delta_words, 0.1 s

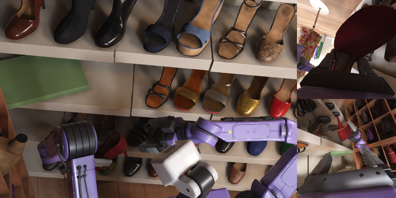R 111 1100 661, -76 60 24, -32 -2 -95, 94. L -25 1305 696, 85 47 23, -30 8 95, 66. Camera 1479, 8 80 59, 99 -10 0

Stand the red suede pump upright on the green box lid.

R right 1 down 3 away 3 tipaway 1 ccw 2 tipleft 1 L right 15 up 31 away 1 tipaway 2 cw 12 tipright 3 close 10
